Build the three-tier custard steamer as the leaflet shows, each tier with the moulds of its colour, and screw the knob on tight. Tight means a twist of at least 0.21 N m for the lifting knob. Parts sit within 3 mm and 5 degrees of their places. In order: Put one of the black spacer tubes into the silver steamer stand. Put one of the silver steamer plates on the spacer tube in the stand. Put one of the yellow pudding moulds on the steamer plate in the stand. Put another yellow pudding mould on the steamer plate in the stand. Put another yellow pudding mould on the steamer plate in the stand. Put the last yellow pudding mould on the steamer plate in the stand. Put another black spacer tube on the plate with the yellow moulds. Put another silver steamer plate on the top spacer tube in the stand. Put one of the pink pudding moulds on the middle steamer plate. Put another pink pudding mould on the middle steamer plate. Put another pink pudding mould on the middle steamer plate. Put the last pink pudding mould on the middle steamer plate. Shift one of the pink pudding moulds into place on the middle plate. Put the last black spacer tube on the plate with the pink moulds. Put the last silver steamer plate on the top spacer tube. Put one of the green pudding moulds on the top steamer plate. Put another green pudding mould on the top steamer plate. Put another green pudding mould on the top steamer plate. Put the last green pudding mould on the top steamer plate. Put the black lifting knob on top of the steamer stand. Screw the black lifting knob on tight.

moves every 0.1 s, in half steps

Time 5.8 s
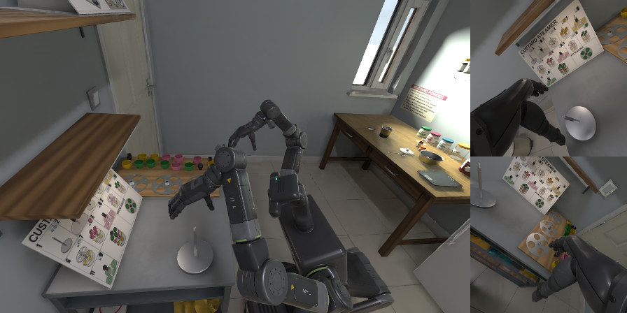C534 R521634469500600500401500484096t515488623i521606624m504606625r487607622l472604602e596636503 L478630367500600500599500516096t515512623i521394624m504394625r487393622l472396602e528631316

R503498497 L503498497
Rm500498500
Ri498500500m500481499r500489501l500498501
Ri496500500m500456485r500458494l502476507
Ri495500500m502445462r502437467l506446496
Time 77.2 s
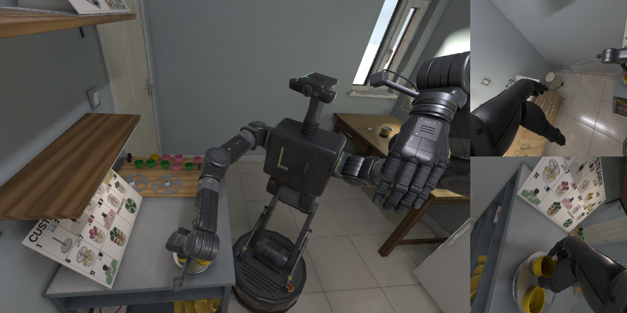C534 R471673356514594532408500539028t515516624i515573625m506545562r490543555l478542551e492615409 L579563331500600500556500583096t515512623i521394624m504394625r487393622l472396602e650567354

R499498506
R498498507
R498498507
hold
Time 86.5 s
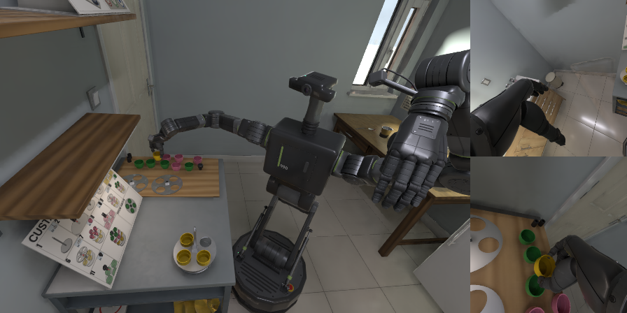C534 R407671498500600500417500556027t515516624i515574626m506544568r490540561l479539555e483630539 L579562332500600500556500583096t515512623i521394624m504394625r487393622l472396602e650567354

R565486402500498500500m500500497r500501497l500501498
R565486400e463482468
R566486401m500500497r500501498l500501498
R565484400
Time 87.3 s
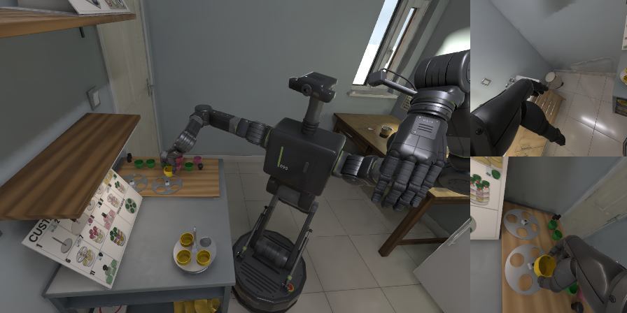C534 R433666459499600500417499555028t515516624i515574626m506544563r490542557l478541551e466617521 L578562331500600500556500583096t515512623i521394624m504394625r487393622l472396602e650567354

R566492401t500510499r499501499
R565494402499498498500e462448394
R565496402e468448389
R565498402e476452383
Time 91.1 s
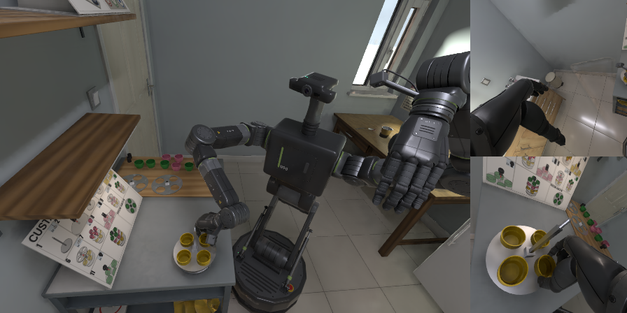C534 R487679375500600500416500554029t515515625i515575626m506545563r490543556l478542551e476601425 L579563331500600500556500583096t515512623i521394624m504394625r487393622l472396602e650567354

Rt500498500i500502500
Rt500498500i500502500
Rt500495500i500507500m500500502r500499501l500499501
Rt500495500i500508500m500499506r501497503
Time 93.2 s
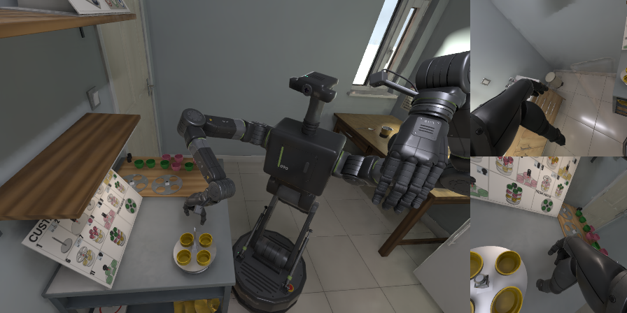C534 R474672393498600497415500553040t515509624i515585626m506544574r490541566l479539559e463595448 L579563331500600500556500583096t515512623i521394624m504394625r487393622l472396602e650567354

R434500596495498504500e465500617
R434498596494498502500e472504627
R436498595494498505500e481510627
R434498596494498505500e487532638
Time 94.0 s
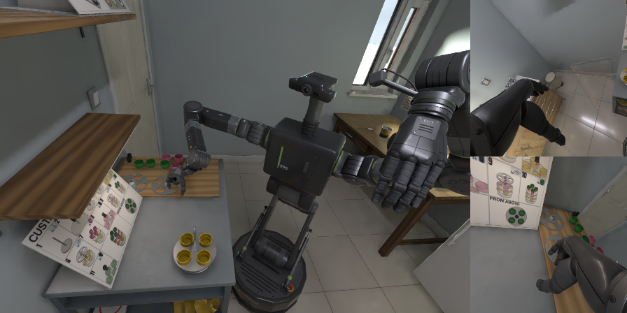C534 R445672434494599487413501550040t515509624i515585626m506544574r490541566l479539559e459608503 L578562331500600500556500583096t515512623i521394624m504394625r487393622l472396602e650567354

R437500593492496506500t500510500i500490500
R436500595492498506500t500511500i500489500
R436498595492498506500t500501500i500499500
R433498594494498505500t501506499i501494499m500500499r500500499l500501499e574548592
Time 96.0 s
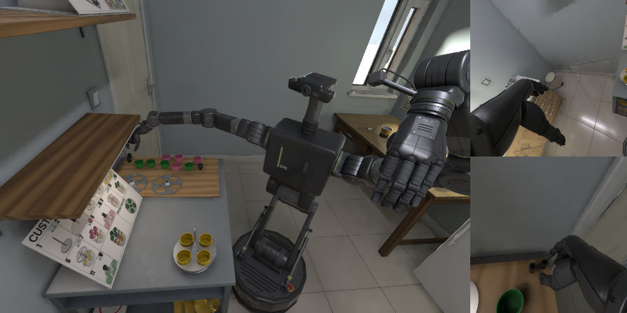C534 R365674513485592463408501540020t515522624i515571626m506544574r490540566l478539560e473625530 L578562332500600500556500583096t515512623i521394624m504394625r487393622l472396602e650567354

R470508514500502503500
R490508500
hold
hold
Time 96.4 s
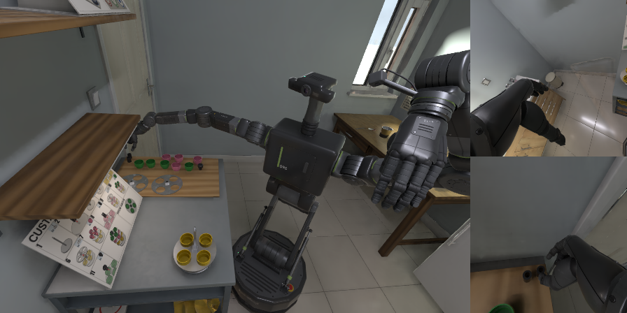C534 R361676515484591463409500540020t515522624i515571626m506544574r490540566l478539560e469622525 L579562331500600500556500583096t515512623i521394624m504394625r487393622l472396602e650567354

hold
hold
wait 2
R505496493
hold
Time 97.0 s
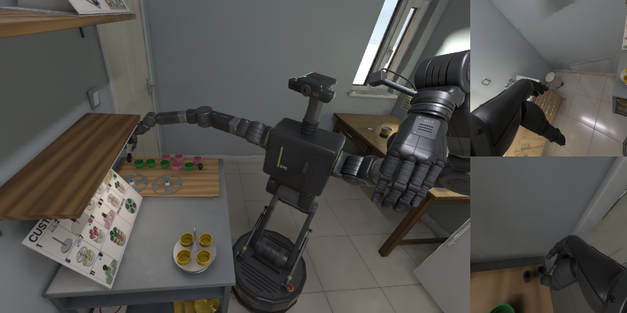C534 R361676515484591463409500541020t515522624i515571626m506544574r490540566l478539560e469622525 L579562331500600500556500583096t515512623i521394624m504394625r487393622l472396602e650567354

hold
hold
R501508492
R497520487
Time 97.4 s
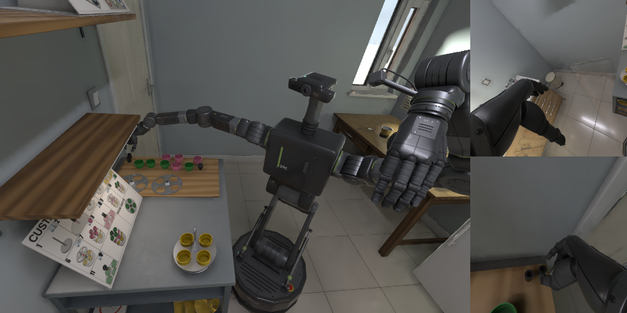C534 R361677514484591463409500541020t515522624i515571626m506544574r490540566l478539560e469622525 L579562332500600500556500583096t515512623i521394624m504394625r487393622l472396602e650567354

R497536487
R499542493t500502500i500496500
R503538497t500505500i500494500
R503522500501500502500i500494500
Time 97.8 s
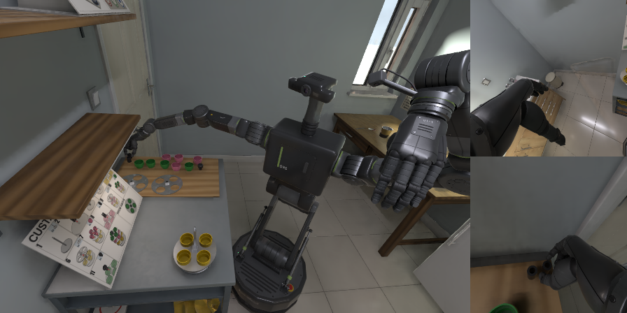C534 R360685513484591463409500540015t516525624i515567626m506544574r490540566l478539560e466620521 L578562331500600500556500583096t515512623i521394624m504394625r487393622l472396602e650567354

Rt500504500i500494500
Rt499504500i500494500
R503496497t499504500i500494500
Rt500504500i501493500
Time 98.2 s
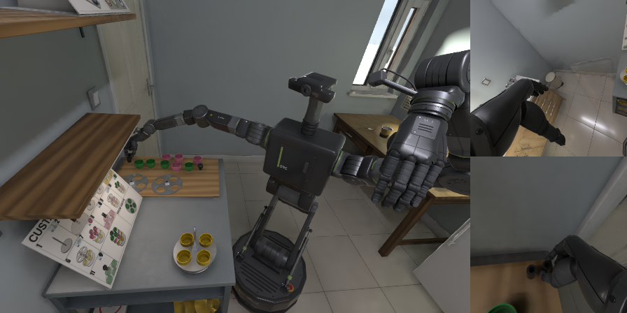C534 R360686513483591463409500540010t515528625i515562626m506544574r490540566l478539560e466620521 L579562331500600500556500583096t515512623i521394624m504394625r487393622l472396602e650567354

Rt501503499i501495498
Rt501507498i501492497m500500498r500501498l500500498
Rt501511497i501490496m500500497r500500497l501500497
R503498500m500500497r500500497
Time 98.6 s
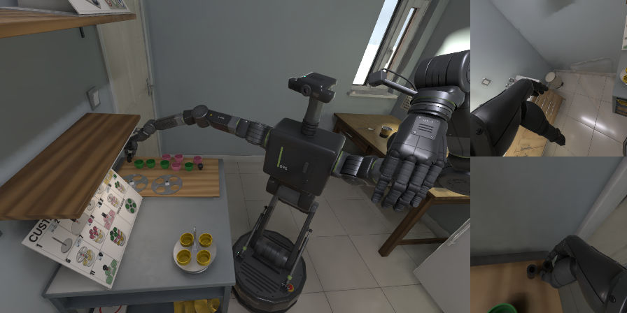C534 R360686513483591463409500540008t515528624i516560625m506544573r490540564l479539558e466620521 L578562331500600500556500583096t515512623i521394624m504394625r487393622l472396602e650567354

Rt501511497m500500497r500500497l501501497
Rt500509498i501492498m500500497r500500497
Rt500506499i501495499m500500497r500500497l500500498
Rt500504499m500500497r500501498l500500498
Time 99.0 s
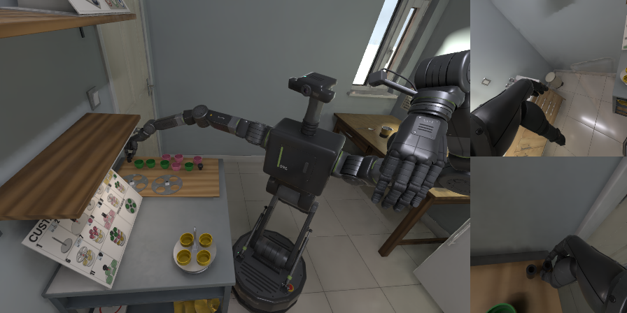C534 R360686513483591463409500540008t515529624i515561626m507544569r490540561l479540555e466620520 L579562331500600500556500583096t515512623i521394624m504394625r487393622l472396602e650567354

Rm500500497l500501499
R507492499m500500499
R512480505
R524470504499500498500
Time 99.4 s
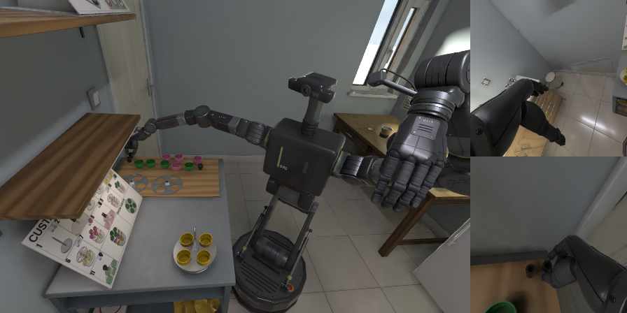C534 R362684514483591463409500540009t515528624i516560626m507544567r490541560l479541554e468621523 L578562331500600500556500583096t515512623i521394624m504394625r487393622l472396602e650567354

R536462494
R545456486500498500500t501506499r500500501
R557458466t501507498i501494498r500501500
R570464440t501508498i501493498m500500499
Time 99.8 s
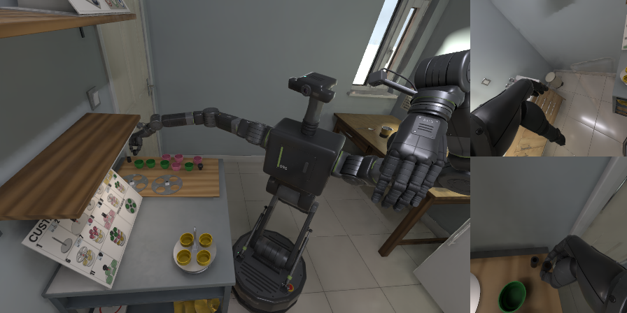C534 R371677509484591463408500540008t515529624i516560626m507544567r490541560l479541554e477626534 L579562332500600500556500583096t515512623i521394624m504394625r487393622l472396602e650567354

R579468419500496500500t501509498i501492497m500500498r499501498l500500499
R582472414t501510498i501491497m500500497r499501498l500501498
R582474414500496500500t501511498i501490497r500501497e529512523
R579476414499496498500m500501498r500501498l500501498e524514516
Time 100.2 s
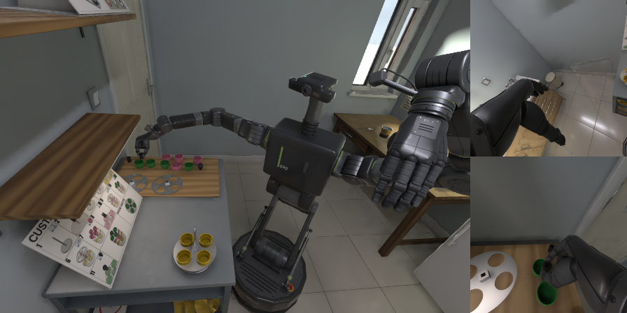C534 R387671493483591463408499539008t515529624i516560626m507544565r490543557l478542552e486628542 L579562332500600500556500583096t515512623i521394624m504394625r487393622l472396602e650567354

R578476412499494498500m500501498
R580476411500494497500
R578476409500494497500
R576478406e488496492
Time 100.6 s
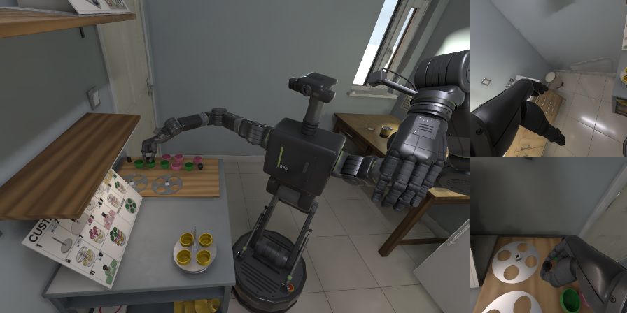C534 R401666479484591462407499536008t515530624i515561626m507545563r490543557l478542551e488628543 L579562332500600500556500583096t515512623i521394624m504394625r487393622l472396602e650567354

R573480403500494497500e479498484
R572478405
R569476404500494497500
R568478403t501509497i502490497r500500499
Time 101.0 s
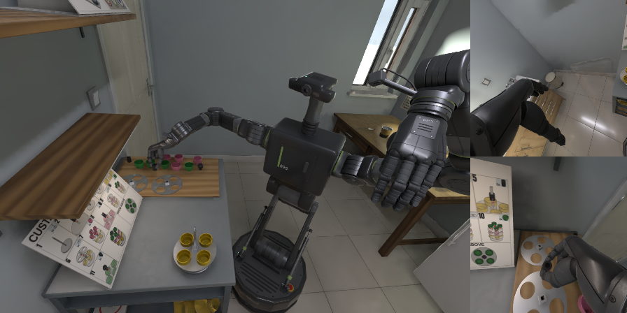C534 R417661458486591462406500533008t515530624i515561626m507545563r490543557l478542551e483626540 L578562332500600500556500583096t515512623i521394624m504394625r487393622l472396602e650567354

R565478402500494500500t501510497
R566478401t501509497
R568476403500496500500t501508498i501491497
R566476404500496497500t501506499i501492498
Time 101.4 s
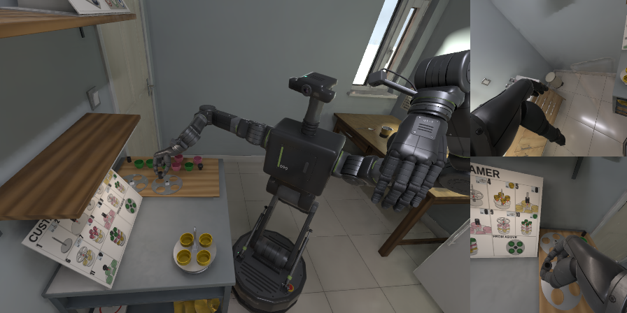C534 R430657439487591461405499531008t516529624i516560626m507545563r490543556l478542551e472620529 L578562331500600500556500583096t515512623i521394624m504394625r487393622l472396602e650567354

R566476404500494497500t501508498m500500501r500500501
R566476404t501509498i501491497
R566476404500496500500t501511497i501490496r500501500
R568476403500496500500t501509498i501491497m500500499e458452392
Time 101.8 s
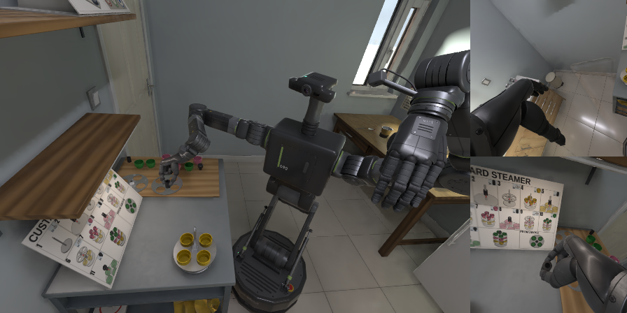C534 R443652420489591461404500528008t516529624i516560625m507545564r490543556l478542551e461613511 L578562331500600500556500583096t515512623i521394624m504394625r487393622l472396602e650567354

R568476403500496500500t500507498i501494498r500500499e465450386
R566474404500496500500t500506499i501495499m500499500r500499500e476448380
R567478406500496500500m500499502r500499502l501499501e484456381
R566474404500496500500e493460381
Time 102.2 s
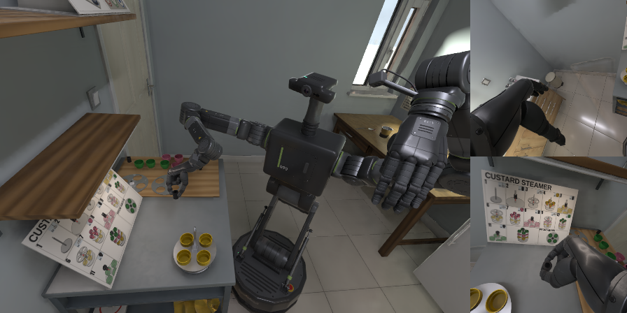C534 R454648403489591461403500526008t516529624i516561626m507544564r490542557l478542551e456603488 L579563331500600500556500583096t515512623i521394624m504394625r487393622l472396602e650567354

R567476406499496498500i501493498m500500502l501499502e504462380
R566476407499496498500t501507498i501492498
R566474407t501508498i501491498
R566476407500496500500t501509497i501490497m500500499r500500499l500501499
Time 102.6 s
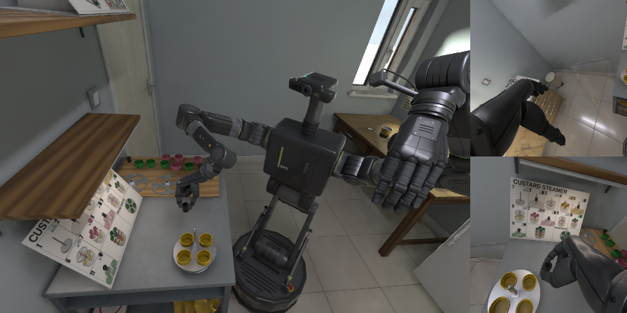C534 R469643381491591460403500524008t516529624i516561626m507544565r490542558l479541553e458597464 L579563331500600500556500583096t515512623i521394624m504394625r487393622l472396602e650567354

R561480413t500510497i501489496r500501498e534476400
R553484425m500501498l500501498
R538494448i502490497
R521502472
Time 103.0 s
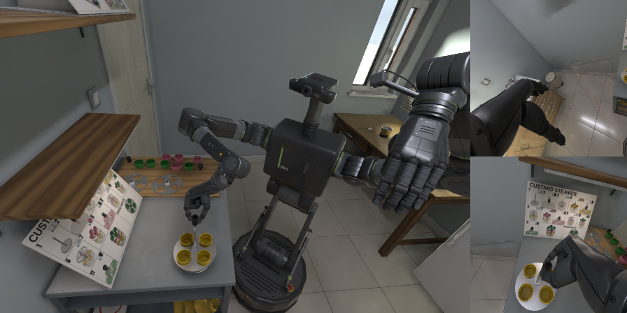C534 R479642367491592461403500523008t515529624i516560625m507545563r490543557l478542551e465593446 L579563331500600500556500583096t515512623i521394624m504394625r487393622l472396602e650567354

R508504491t501509498i501492498r499500499
R502500499t501506499i500494498
Rt501504499i500496499m500499501r500499501l500499501
Rm499499503r500499503l500499502
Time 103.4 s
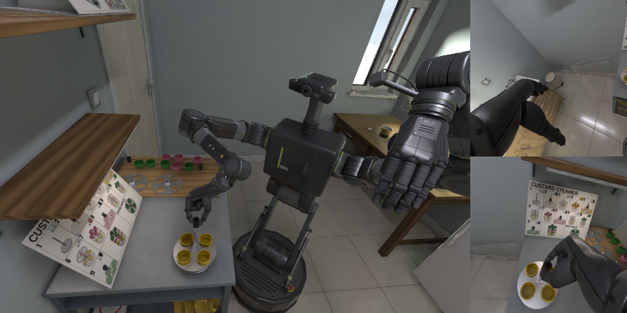C534 R480642366491591460403500523009t516529624i515560626m507545563r490543556l478542551e465594444 L579563331500600500556500583096t515512623i521394624m504394625r487393622l472396602e650567354

Rl501499503
Rm500500503
hold
R498498504
R498498507
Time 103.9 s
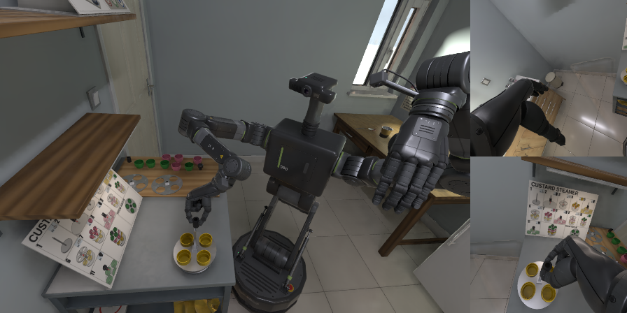C534 R479642366491591460403500523008t516529624i515561626m507544567r490542559l479541554e465594444 L579563331500600500556500583096t515512623i521394624m504394625r487393622l472396602e650567354

hold
Rt500505499r500499501
hold
hold
hold
R500498503
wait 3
R500498500
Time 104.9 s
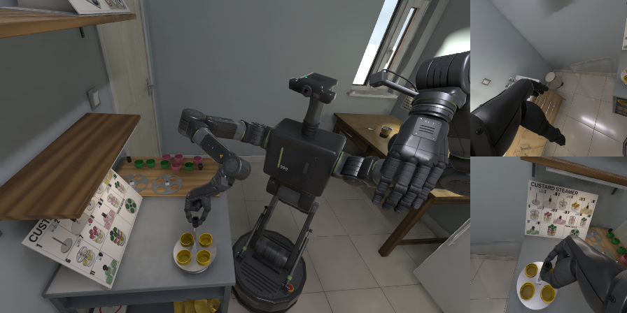C534 R479642367491591460403500523008t516529624i515561626m507544567r490541560l479541554e465594445 L579563331500600500556500583096t515512623i521394624m504394625r487393622l472396602e650567354

R497500497
R497504497
R499506498
R500508500
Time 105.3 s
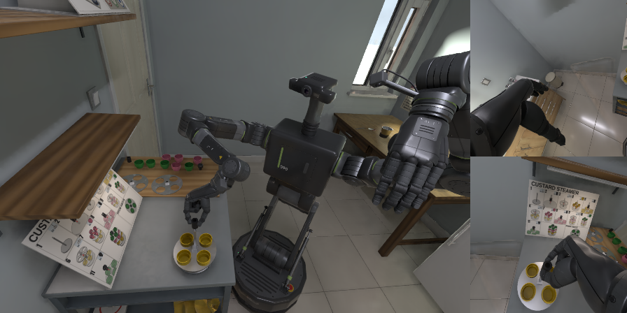C534 R479643366491591460403500523008t516529624i515561626m507544567r490541560l479541554e465594444 L579563331500600500556500583096t515512623i521394624m504394625r487393622l472396602e650567354

R500510503
R501512504
R501512504
R500510503
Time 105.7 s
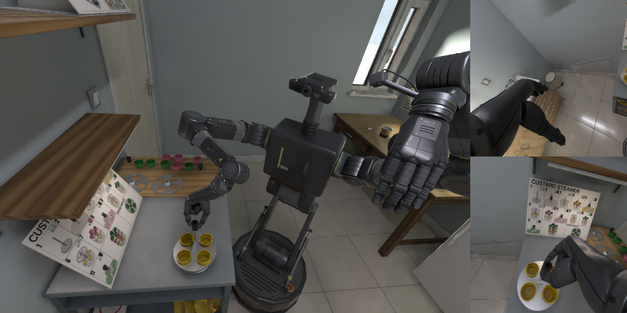C534 R479645366491591460403500523008t516529624i515561626m507544567r490541560l479541554e465596444 L579563331500600500556500583096t515512623i521394624m504394625r487393622l472396602e650567354

R500510503
R501510502
R501510502
R501506502
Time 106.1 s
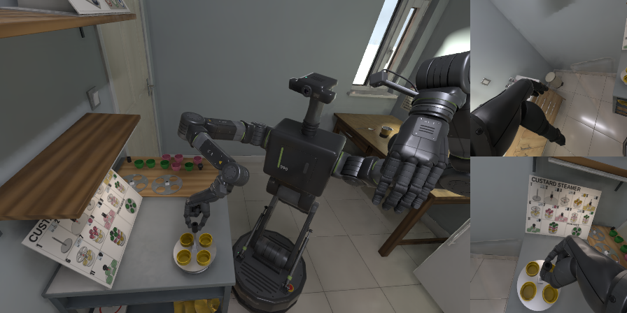C534 R479648366491591460403500523008t516529624i515561626m507544567r490541560l479541554e465597443 L579563331500600500556500583096t515512623i521394624m504394625r487393622l472396602e650567354

hold
hold
hold
R500510503
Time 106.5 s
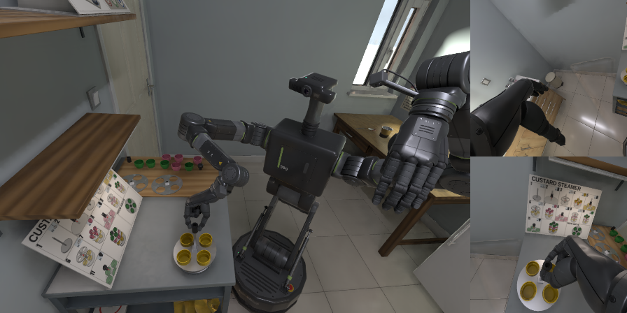C534 R479649366491591460403500523008t515529624i515561626m507544567r490541560l479541554e465597443 L579563331500600500556500583096t515512623i521394624m504394625r487393622l472396602e650567354

R500524503e500504497
R500548503
R501560502
R503574503
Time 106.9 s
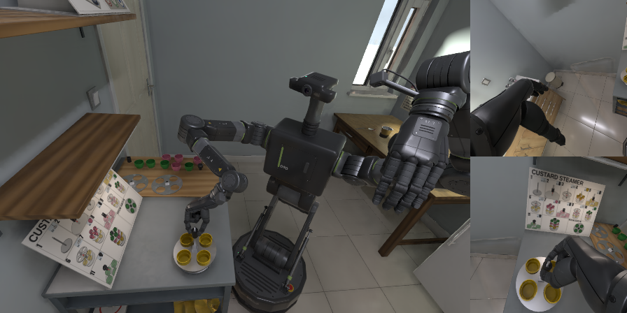C534 R478655366491591460403500523008t515529624i515561626m507544567r490541560l479541554e464601442 L579563331500600500556500583096t515512623i521394624m504394625r487393622l472396602e650567354

R501572502
R500560503
R500542503e499518496
R501526504t499504499i501494498
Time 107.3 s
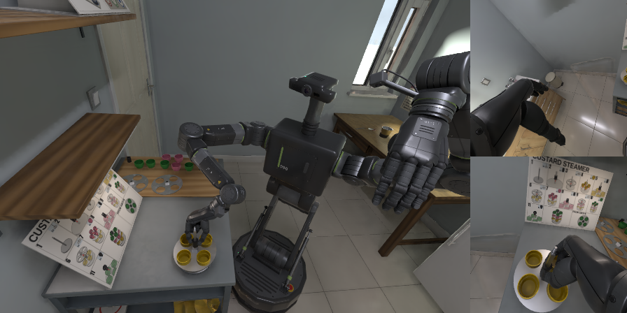C534 R479669366491591460403500523008t515529624i515561626m507544567r490541560l479541554e464608440 L579563331500600500556500583096t515512623i521394624m504394625r487393622l472396602e650567354

R501514502t500503500i501496499
R501506502t500501500i500499500
Rt501500500i499501500
Rt500499500i499501500
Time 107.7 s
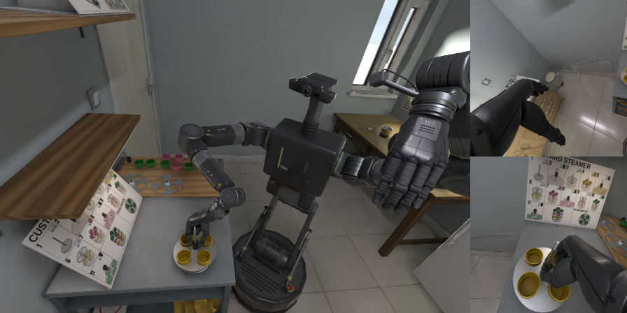C534 R479672366491591460403500523010t515528624i515562626m507544567r490541560l479541554e464609440 L579563331500600500556500583096t515512623i521394624m504394625r487393622l472396602e650567354

R500498503t500498500i500502500
Rt500497500i500503500
Rt500494500i500507500m500500501r500500501l500500501
Rt500493500i500509500m500499503r500500502l500499502
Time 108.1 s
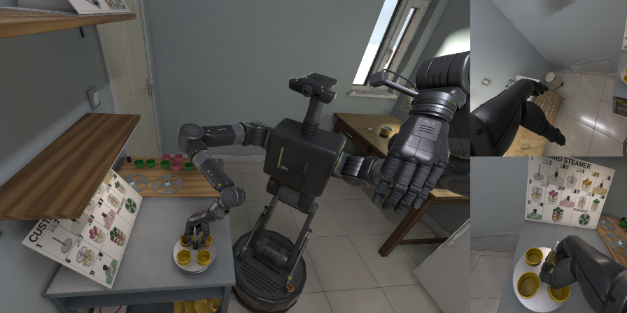C534 R479672366491591460403500523015t515525624i515565626m507544568r490541560l479541554e464609440 L579563331500600500556500583096t515512623i521394624m504394625r487393622l472396602e650567354

Rt500496500m500498504l500498503
Rt500499500i500504499m500499504r500500502l500499504
Rm499500504r500500502l501499502
Rr500500502l501500502
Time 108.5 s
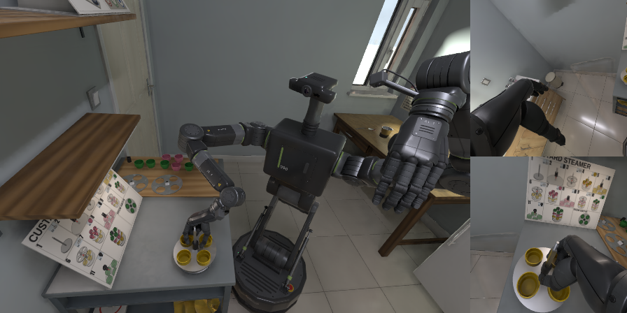C534 R479672366491591460403500523021t515521624i515572625m507543572r490541563l478539558e464609440 L579563331500600500556500583096t515512623i521394624m504394625r487393622l472396602e650567354

Rr500500502
Rl500500501
Ri500499500r500500501
Rr500499501
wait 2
R503492516
R507486533
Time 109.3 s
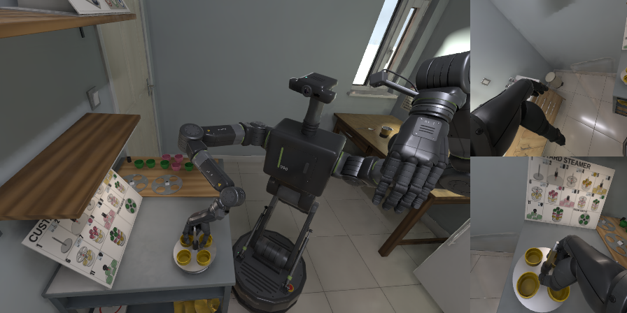C534 R479672366491591460403500523021t515521624i515572625m506543574r490540566l479539559e464608441 L579563331500600500556500583096t515512623i521394624m504394625r487393622l472396602e650567354

R505478563500496500500
R497476588500492500500e470482577
R479480606500488500500e466486606
R461492610500486500500e465498633
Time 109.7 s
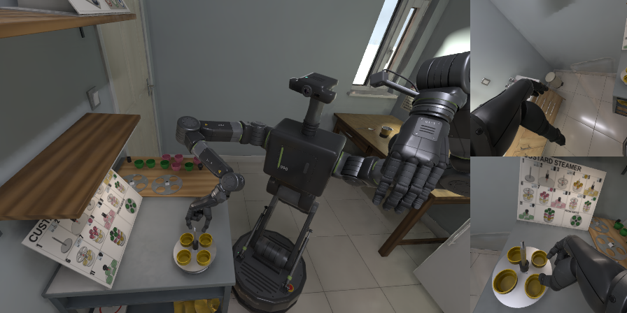C534 R478668382493591460402500518021t515521624i515572625m506543574r490540566l479539559e458606455 L579563331500600500556500583096t515512623i521394624m504394625r487393622l472396602e650567354

R447500611500484500500e472506655
R441504608500484500500
R443504607500482500500
R443506607500482500500
